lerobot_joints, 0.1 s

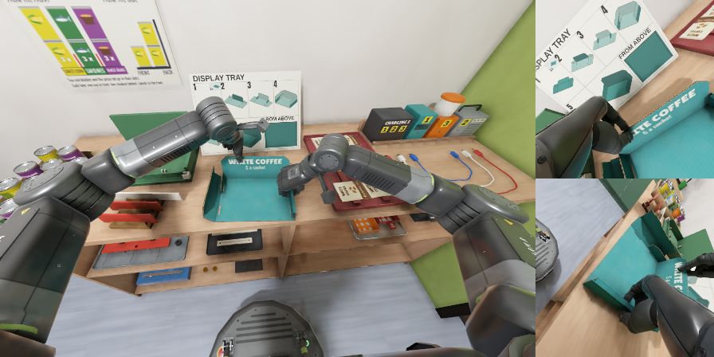R joints 68 44 -68 110 73 -69 -27, 457 -120 19, 22 -20 -95, 13 98 -17, 0, tips 14 41 123, 17 60 124, 6 45 63, -10 43 56, -22 41 51. L joints 83 23 -73 91 49 -84 59, 569 47 94, -3 -1 -100, -100 9 3, 0, tips 15 -38 124, 17 -49 125, 6 -45 62, -10 -43 56, -22 -42 51. Torso joints 257. Base. Head -5 44. Camera 105 -7 495, 67 -6 -74, -9 -100 1
{"right_j1.pos": 68.3, "right_j2.pos": 44.3, "right_j3.pos": -68.1, "right_j4.pos": 110.3, "right_j5.pos": 73.1, "right_j6.pos": -69.1, "right_j7.pos": -27.2, "right_grip.pos": 0, "right_thumb_x.pos": 14.0, "right_thumb_y.pos": 40.9, "right_thumb_z.pos": 122.6, "right_index_x.pos": 17.0, "right_index_y.pos": 60.1, "right_index_z.pos": 123.8, "right_middle_x.pos": 6.4, "right_middle_y.pos": 45.4, "right_middle_z.pos": 62.6, "right_ring_x.pos": -10.2, "right_ring_y.pos": 43.0, "right_ring_z.pos": 56.3, "right_little_x.pos": -21.7, "right_little_y.pos": 41.4, "right_little_z.pos": 51.3, "left_j1.pos": 82.6, "left_j2.pos": 23.1, "left_j3.pos": -73.1, "left_j4.pos": 91.4, "left_j5.pos": 49.5, "left_j6.pos": -83.8, "left_j7.pos": 58.9, "left_grip.pos": 0, "left_thumb_x.pos": 15.3, "left_thumb_y.pos": -38.2, "left_thumb_z.pos": 124.1, "left_index_x.pos": 16.9, "left_index_y.pos": -49.5, "left_index_z.pos": 125.0, "left_middle_x.pos": 6.5, "left_middle_y.pos": -45.2, "left_middle_z.pos": 62.3, "left_ring_x.pos": -10.0, "left_ring_y.pos": -42.6, "left_ring_z.pos": 55.8, "left_little_x.pos": -21.9, "left_little_y.pos": -41.7, "left_little_z.pos": 50.7, "t1.pos": 257.4, "forward.pos": 0.0, "left.pos": 0.0, "turn_left.pos": 0.0, "pan.pos": -4.9, "tilt.pos": 44.0}

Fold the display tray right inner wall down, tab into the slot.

{"right_j1.pos": 68.4, "right_j2.pos": 43.3, "right_j3.pos": -68.1, "right_j4.pos": 106.9, "right_j5.pos": 74.6, "right_j6.pos": -68.5, "right_j7.pos": -31.5, "right_grip.pos": 0, "right_thumb_x.pos": 11.9, "right_thumb_y.pos": 55.1, "right_thumb_z.pos": 116.4, "right_index_x.pos": 18.3, "right_index_y.pos": 49.4, "right_index_z.pos": 120.6, "right_middle_x.pos": 6.3, "right_middle_y.pos": 45.0, "right_middle_z.pos": 63.2, "right_ring_x.pos": -10.6, "right_ring_y.pos": 42.5, "right_ring_z.pos": 56.7, "right_little_x.pos": -21.0, "right_little_y.pos": 40.5, "right_little_z.pos": 52.2, "left_j1.pos": 82.4, "left_j2.pos": 22.3, "left_j3.pos": -73.2, "left_j4.pos": 88.9, "left_j5.pos": 49.2, "left_j6.pos": -83.2, "left_j7.pos": 58.6, "left_grip.pos": 0, "left_thumb_x.pos": 19.3, "left_thumb_y.pos": -68.6, "left_thumb_z.pos": 109.0, "left_index_x.pos": 22.8, "left_index_y.pos": -19.8, "left_index_z.pos": 108.1, "left_middle_x.pos": 6.5, "left_middle_y.pos": -44.4, "left_middle_z.pos": 62.8, "left_ring_x.pos": -10.1, "left_ring_y.pos": -42.8, "left_ring_z.pos": 55.5, "left_little_x.pos": -21.5, "left_little_y.pos": -41.7, "left_little_z.pos": 50.7, "t1.pos": 256.8, "forward.pos": 0.2, "left.pos": -0.1, "turn_left.pos": 0.0, "pan.pos": -4.9, "tilt.pos": 43.9}
